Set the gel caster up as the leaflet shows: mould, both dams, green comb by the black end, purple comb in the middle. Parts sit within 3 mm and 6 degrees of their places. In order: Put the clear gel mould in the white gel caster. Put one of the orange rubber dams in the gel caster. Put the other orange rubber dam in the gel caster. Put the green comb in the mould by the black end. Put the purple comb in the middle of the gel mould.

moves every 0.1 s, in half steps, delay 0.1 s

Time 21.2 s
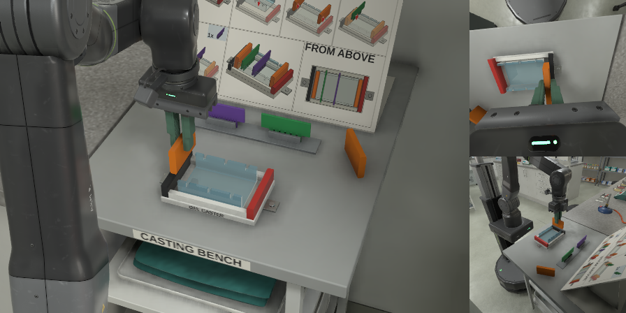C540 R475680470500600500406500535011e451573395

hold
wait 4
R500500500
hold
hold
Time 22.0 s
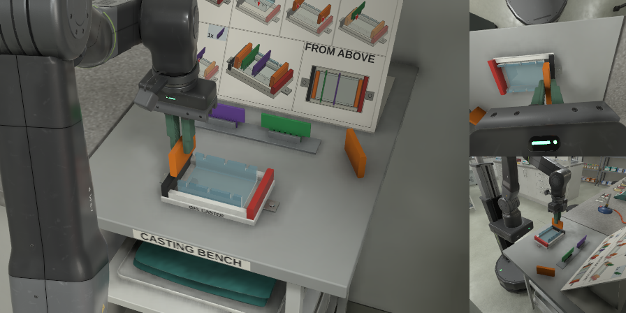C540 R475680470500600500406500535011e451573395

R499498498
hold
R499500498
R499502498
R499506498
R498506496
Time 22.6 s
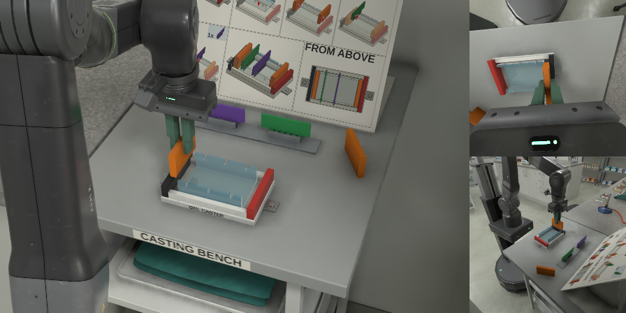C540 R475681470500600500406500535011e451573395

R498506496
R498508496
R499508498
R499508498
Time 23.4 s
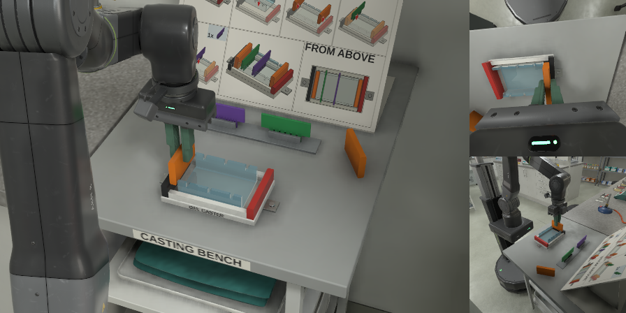C540 R474685470500600500406500535011e451574397

R500510500
R499510498
R499508498
R499508498
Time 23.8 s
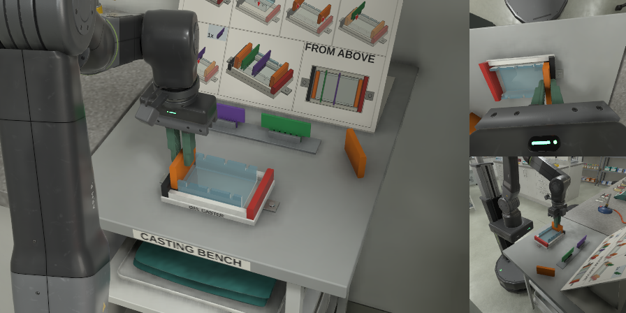C540 R474687470500600500406500535011e451574398

R499508498
R499508498
R499506498
R499506498
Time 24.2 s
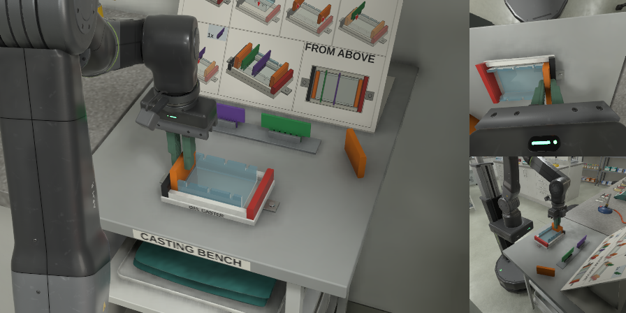C540 R474689470500600500406500535011e451575400

R499506498
hold
R499498498
hold
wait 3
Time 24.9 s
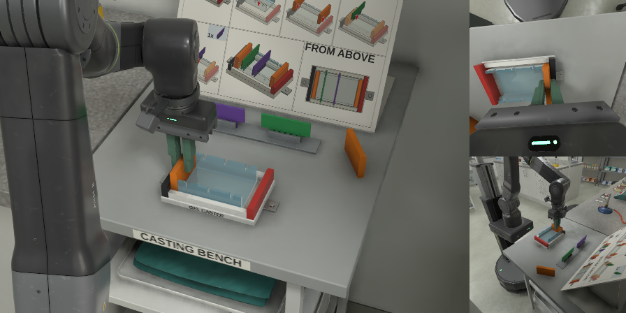C540 R474690470500600500406500535011e451575400

hold
R500500500500500500515
hold
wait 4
R499478498
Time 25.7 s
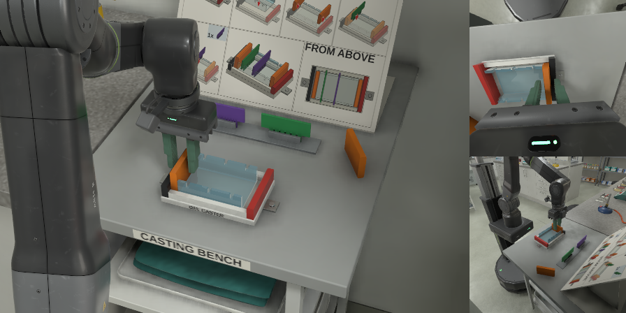C540 R474690470500600500406500535026e451575400

R499460498
R503456496
R511464499500500500503
R533472504500494500500
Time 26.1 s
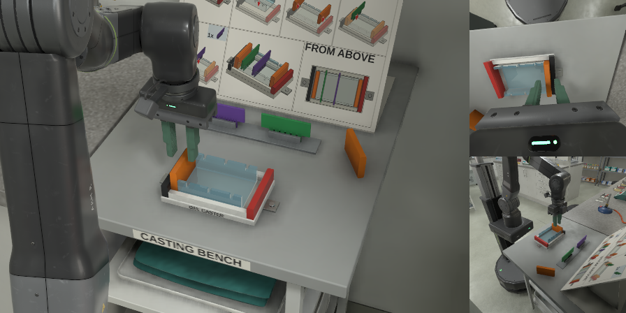C540 R475683470500600500406500535026e451574396

R557480507500488500500
R570488510500486500500
R572494511500484500506
R573498512500484500500
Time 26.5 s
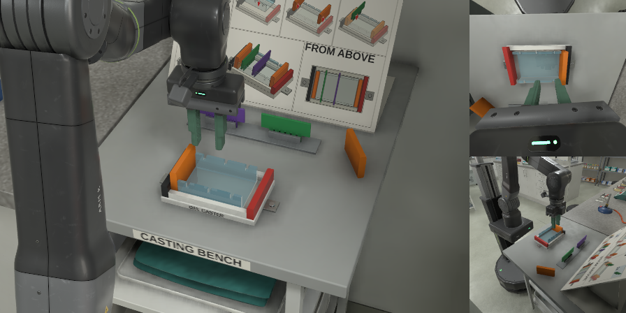C540 R487679472500600500404500527032e454574398

R575500512500484500500
R576500513499484498500
R576498513501482497504
R578498512502482499500
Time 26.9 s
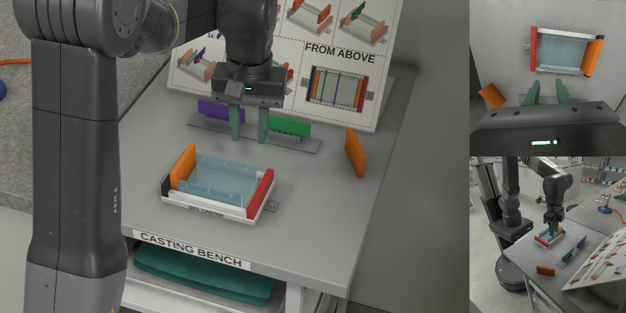C540 R506679476500600500401500512036e463578405

R580500512500482500500
R580502512499482498500
R575502512501484497503
R571502512502484499500
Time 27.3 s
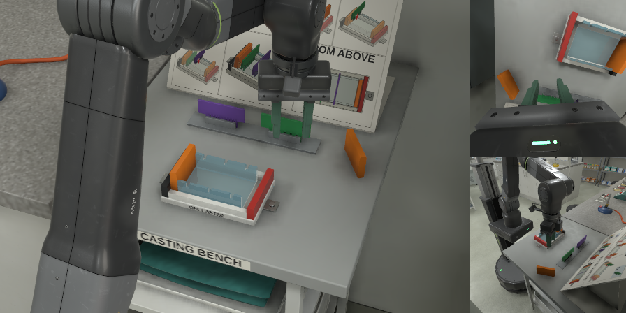C540 R521679478500600500400500501039e469581410

R568502511500484500500
R564502511500486500500
R559504511502486499500
R554510509501488497500
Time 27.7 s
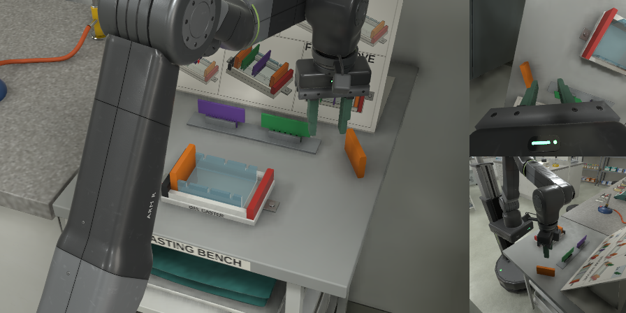C540 R536680481499600500401499489039e478587416

R547516508499490498500
R539516507500492500500
R533514504
R519506502
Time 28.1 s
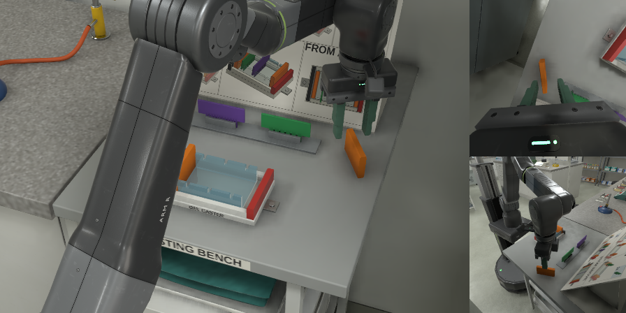C540 R546684483499600500402499482039e485592421

R504500500
hold
hold
hold
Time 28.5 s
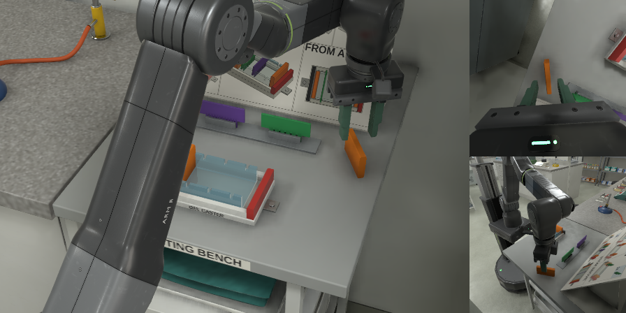C540 R548684483500600500402500482039e486593421

hold
hold
R495498498
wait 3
R499504498500500500497
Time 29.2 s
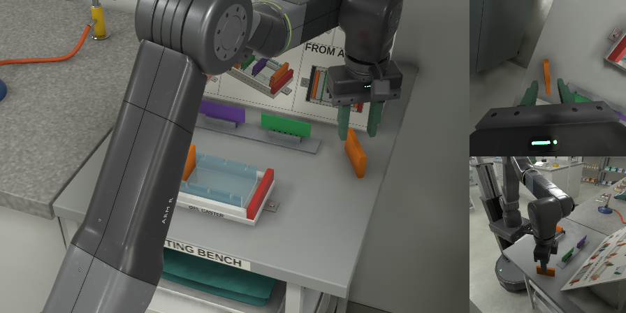C540 R547684483500600500402500482039e486593421

R499512498500500500493
R497518499
R497520499500500500493
R497520499500500500495
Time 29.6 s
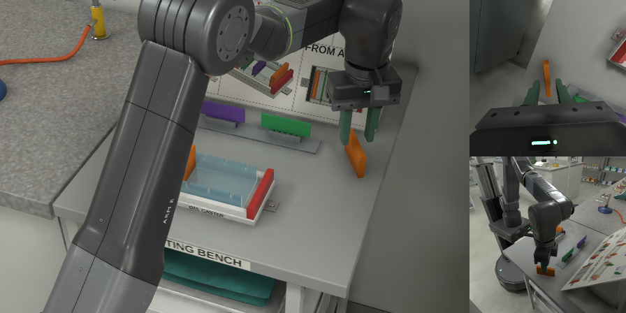C540 R547687483500600500402500482029e487594422

R496520497500500500495
R496518497
R497514499
R499506498
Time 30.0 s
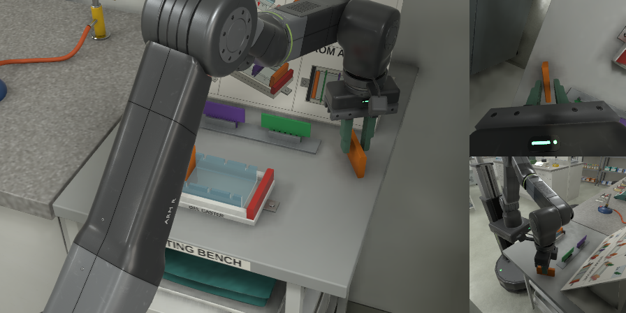C540 R547692483499600500402499482024e487595423

hold
R499498498
hold
R497498499501500497493
hold
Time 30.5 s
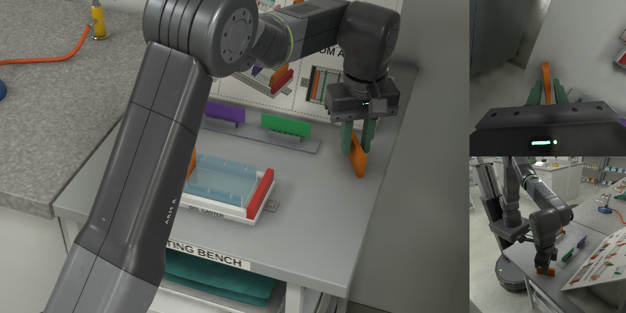C540 R547693483499600500402499482024e488596424

R497498499500500500500
hold
hold
R497498499500500500493
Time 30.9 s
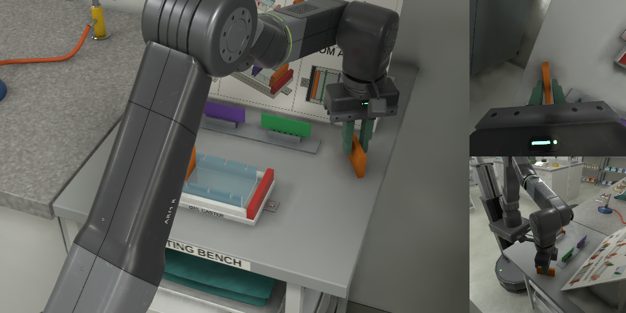C540 R547693483500600500402500482017e487595424

hold
R497498499500500500496
hold
R498498496500500500496
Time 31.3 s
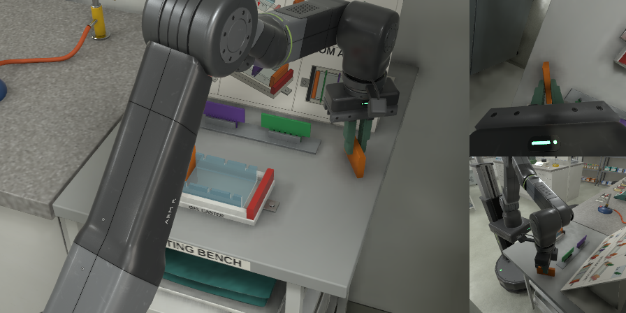C540 R547693483500600500402500482011e487596424

hold
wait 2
R497484499
R496470497
R494462496
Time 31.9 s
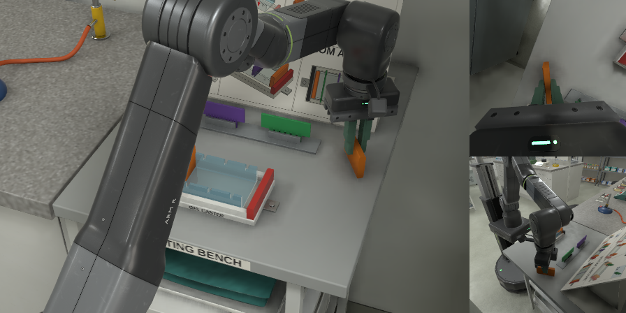C540 R547692483500600500402500482011e487595423

R488460495502502499500
R481460489500508500500
R471460483500514500500
R460464478500518500500
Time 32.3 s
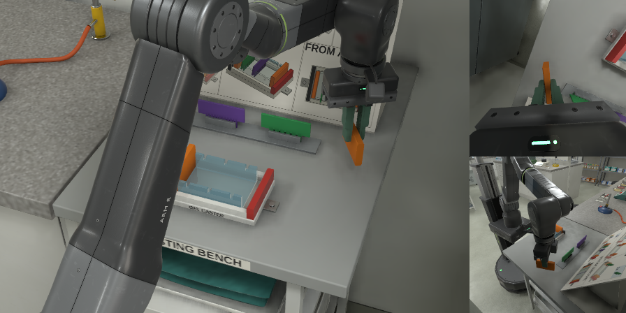C540 R545683481500600500401500486011e483590418

R449472474500518500500
R446482473500518500500
R446490473500520500500
R446494469500520500500
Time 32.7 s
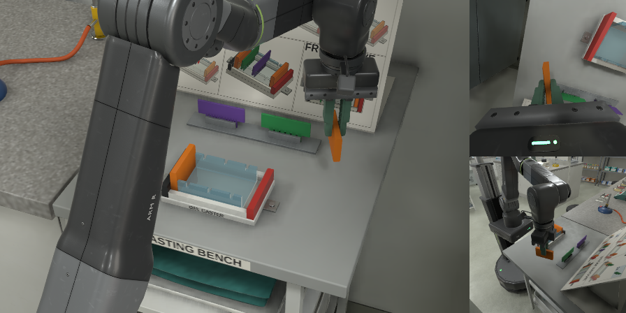C540 R536678477500600500400500498011e477585413

R445494470500520500500
R442494469500520500500
R442496469498520501500
R445496470498520501500
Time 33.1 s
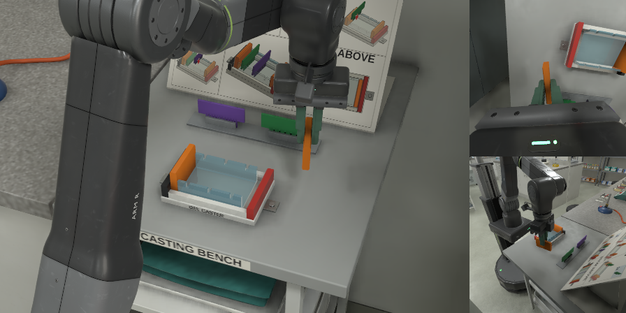C540 R524677471501600500401501514011e470579406

R449496470500518500500
R453496472501518502500
R454498476501516502500
R460506478500514500500
